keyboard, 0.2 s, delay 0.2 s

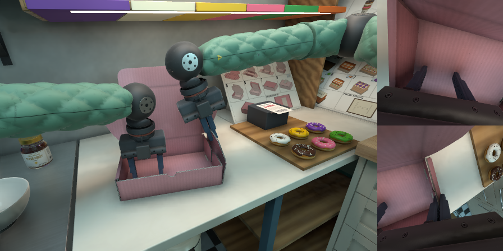R 54 247 488, 32 95 5, 93 -32 17, 2. L -127 340 447, 0 100 0, 98 0 20, 59. Base. Camera 354, -2 40 91, 100 4 0

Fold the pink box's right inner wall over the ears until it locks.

R> a2 r1 x2
